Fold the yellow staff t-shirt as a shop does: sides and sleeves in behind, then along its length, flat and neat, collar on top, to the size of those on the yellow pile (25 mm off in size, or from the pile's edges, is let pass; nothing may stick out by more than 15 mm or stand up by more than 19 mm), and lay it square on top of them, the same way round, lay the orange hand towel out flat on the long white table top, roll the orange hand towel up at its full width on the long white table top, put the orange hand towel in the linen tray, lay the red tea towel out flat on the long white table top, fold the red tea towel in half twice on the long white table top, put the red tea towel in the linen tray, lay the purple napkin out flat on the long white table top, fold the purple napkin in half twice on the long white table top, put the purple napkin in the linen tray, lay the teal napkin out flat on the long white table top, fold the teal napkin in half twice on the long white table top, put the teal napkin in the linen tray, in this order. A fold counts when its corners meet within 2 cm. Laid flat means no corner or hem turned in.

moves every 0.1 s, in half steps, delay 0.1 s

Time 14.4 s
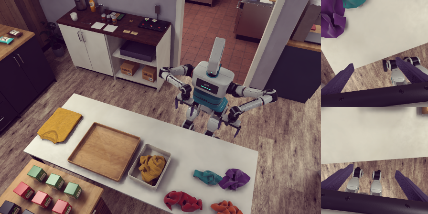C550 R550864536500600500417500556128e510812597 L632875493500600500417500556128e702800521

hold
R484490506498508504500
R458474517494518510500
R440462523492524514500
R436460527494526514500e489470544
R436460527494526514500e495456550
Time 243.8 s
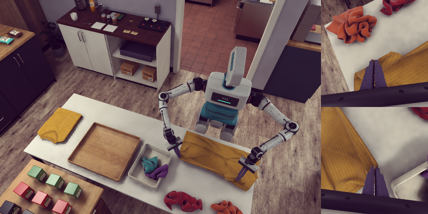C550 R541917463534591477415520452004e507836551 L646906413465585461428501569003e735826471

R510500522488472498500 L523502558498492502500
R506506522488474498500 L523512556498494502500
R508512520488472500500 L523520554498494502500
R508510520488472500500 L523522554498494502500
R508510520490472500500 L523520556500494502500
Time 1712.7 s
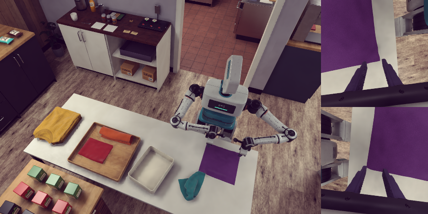C550 R606918493507599515464516408049e533863509 L666916469507598519536480591046e735846466

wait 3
R500500500500500500503
hold
hold
R502520508492500504500 L504522508490500504500
R504540514482500508503 L506544516478500508500
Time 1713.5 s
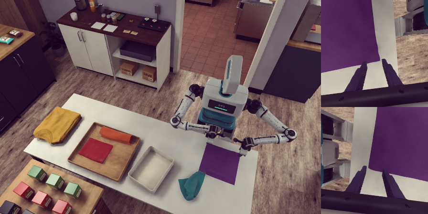C550 R606918493507599515463516408052e533864509 L666916469507598518536481591046e736846467

R506546518478500508494 L504552520474500510500
R504542518480500508500 L502548518476500510500
R502532512488500504500 L502534510486500506500
R502524504 L500522504
R500520500 L500520500
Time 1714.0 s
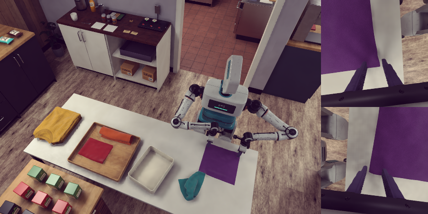C550 R607929497500600499463500407046e533869511 L667928473500600500537500593046e741849472

R498518500 L500518500
L500510500
R500506500
hold
hold
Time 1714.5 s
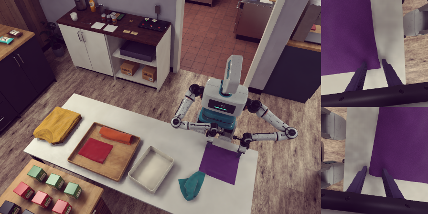C550 R607932497500600499463499407046e534869511 L667930473500600499537501593046e740850472

R498506496500500500493 L500506498502500500493
R498504494500500500486 L498506494502500500485
R496504492 L498506492
R496506490502500500479 L498506490502502500478
R496504490 L498506490
R498504494502498498490 L498506492502500500471
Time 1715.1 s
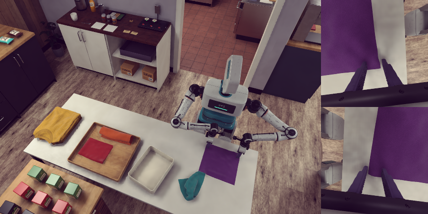C550 R606932494500600499463499407025e533869511 L667930472499600499538501593045e740850472

R496506492502500498490 L498506492
R496506492502500500490 L498506496502500498490
R496506492502500500495 L498506494
R496506492500500500494 L498506494502500500495
R496506492 L498506490
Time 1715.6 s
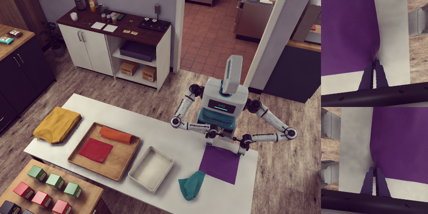C550 R605932493501600499463500407003e533868511 L666930470500600499537501593002e739850471

R496506492 L498506490
hold
R498504496
hold
hold
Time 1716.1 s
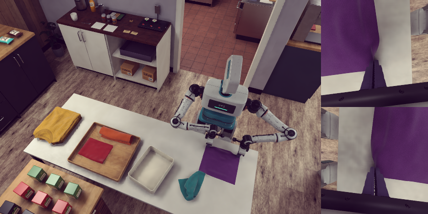C550 R605932492500600499463499407003e533868511 L665930469499600499537501593002e739850471

hold
hold
hold
hold
hold
hold
hold
hold
hold
hold
hold
hold
hold
hold
hold
hold
hold
hold
hold
hold
hold
hold
hold
hold
hold
hold
hold
hold
hold
hold
hold
hold
hold
hold
hold
hold
hold
hold
hold
hold
hold
hold
hold
hold
hold
hold
hold
R498504498
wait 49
R498488494504500500500 L498490494504500498500
R496472488506500498500 L496474488506500498500
R496464486506500498500 L494466486506500498500
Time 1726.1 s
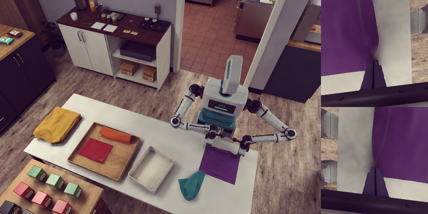C550 R604929490501600501463502407002e532867511 L665928467500600502537498593002e738849470

R494464486508500498500 L494464486508500498500
R490464476510500496500 L492462476510500496500
R487464466512500496500 L487462464512500494500
R485462462512500496500 L483462460512500494500
R485464460512500494500 L485464462512500496500
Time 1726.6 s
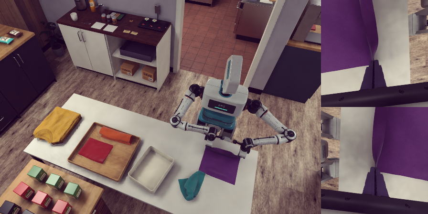C550 R601918483505599511464512408002e532861508 L662917460504599511537488592002e732847464

R483476460512500494500 L485474460510500496500
R483486462510500496500 L483486460510500496500
R483492460508500498500 L483492460510500496500
R485492460508500498500 L483492460508500496500e464494477
R485492460510500496500 L483492460508500496500
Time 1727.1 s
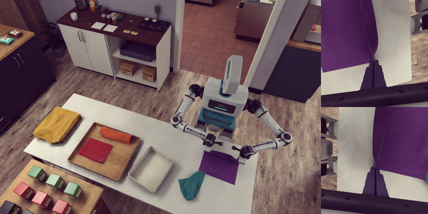C550 R597914472509597521464523409003e534858505 L657912449508597521536477590002e722846458

R483494460510500496500 L483494460508500496500
R483500458506500498500 L483502460508500498500
R483508460504500498500 L485510460506500498500
R483512462504500498500 L485512462504500498500
R483512460504500498500 L483512462504500498500
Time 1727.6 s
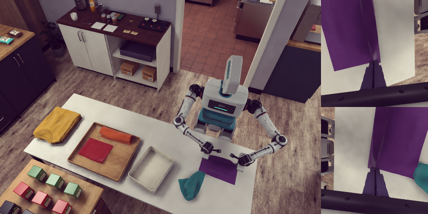C550 R592914461512595528465531411003e540856502 L653913438511595529535469588002e711847453

R483512460504500500500 L483514460504500498500
R485514460504500500500 L483516460504500498500
R485520460 L483520462
R485526462500500500500 L485526462
R485528462 L485530462
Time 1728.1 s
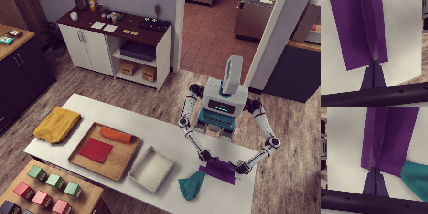C550 R588919451513594532466535413003e550854497 L648918427512594532535466587002e699849450

R485528462 L485532464
R490526470 L490528474
R494522480 L492522482
R496518486 L494520484
R494516486 L496520486
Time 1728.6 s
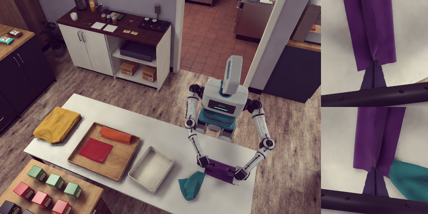C550 R586926444513594532466534413003e561853494 L646925420512594532535466587002e691852449

R496510490 L498512492
hold
R500500500 L500500500
hold
hold
